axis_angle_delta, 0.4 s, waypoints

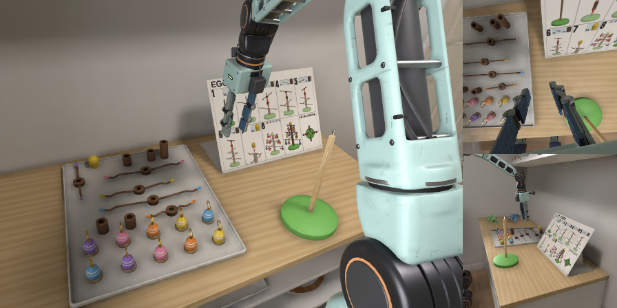R 590 -94 997, 15 3 -99, 16 -99 -1, 44. Base. Camera -60 279 1424, 72 -41 -57, -45 -89 7

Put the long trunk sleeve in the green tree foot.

position: 6.5 11.3 -6.9; rotation: 0.18 -0.75 0.64 8.6
base: 0.0 0.0 0.0
